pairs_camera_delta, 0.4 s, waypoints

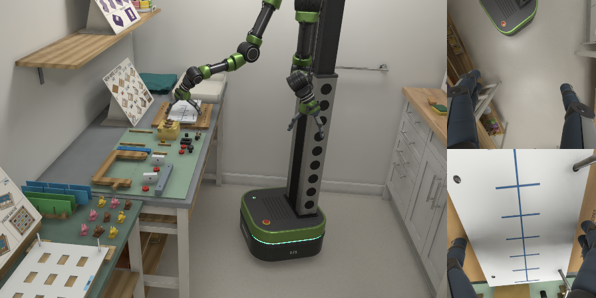R -224 -196 2353, 1 89 45, 100 2 -5, 126, tips 0 -95 132, 12 94 133, -12 94 133. L 370 -81 1882, -4 86 51, 90 26 -36, 126, tips 0 75 145, 12 -74 147, -12 -74 147. Base. Camera 949, 3 -89 -46

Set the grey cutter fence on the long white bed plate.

R: position x=+1 y=-36 z=-18 thumb thumb_x=+0 thumb_y=+13 thumb_z=+9 index index_x=+0 index_y=-13 index_z=+9 middle middle_x=+0 middle_y=-12 middle_z=+9 | L: position x=+0 y=+0 z=+0 rotation rx=+0.0 ry=+0.0 rz=+0.0 | base forward=+0 left=+0 turn_left=+0.0
